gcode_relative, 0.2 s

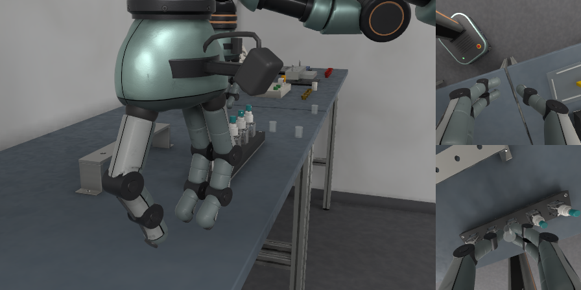R 413 -295 981, 1 -1 -100, -58 -81 0, 9, tips 0 -15 145, 12 11 146, -12 13 146. L 421 333 1013, 0 0 -100, 60 80 0, 26, tips 0 22 146, 12 -21 146, -12 -21 147. Base. Camera 374 656 1164, 5 -96 -28, -100 -5 0

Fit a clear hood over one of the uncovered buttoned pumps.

T1 G91 G1 X-3.5 Y42.2 Z9.7 A0.0 B0.0 C0.0 S0.0
T2 G91 G1 X0.1 Y0.3 Z-0.1 A0.0 B0.0 C0.0 S26.1
